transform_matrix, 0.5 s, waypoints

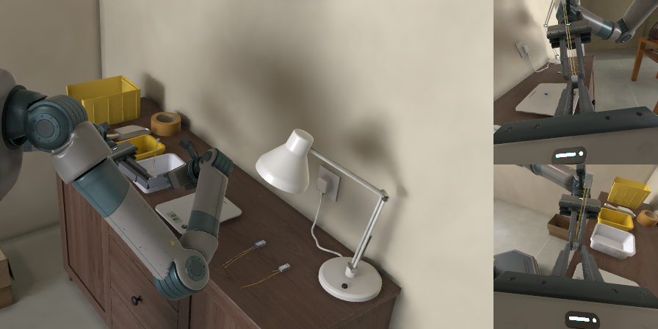R 452 -363 134, 42 72 -55, 86 -51 0, 27. L 466 -335 115, -49 -85 -21, -87 50 0, 12. Camera -1079 -758 1114, 86 8 -50, 14 -99 8
right matrix: 0.281 0.862 0.421 0.452 0.476 -0.506 0.719 -0.363 0.833 -0.001 -0.553 0.134; gripper: 0.027
left matrix: -0.105 -0.865 -0.490 0.466 -0.181 0.501 -0.846 -0.335 0.978 0.000 -0.209 0.115; gripper: 0.012

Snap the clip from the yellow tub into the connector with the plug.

right matrix: 0.415 0.820 0.396 0.506 0.568 -0.573 0.591 -0.386 0.711 -0.020 -0.703 0.134; gripper: 0.032
left matrix: -0.110 -0.866 -0.487 0.460 -0.191 0.500 -0.845 -0.286 0.975 0.000 -0.220 0.115; gripper: 0.000
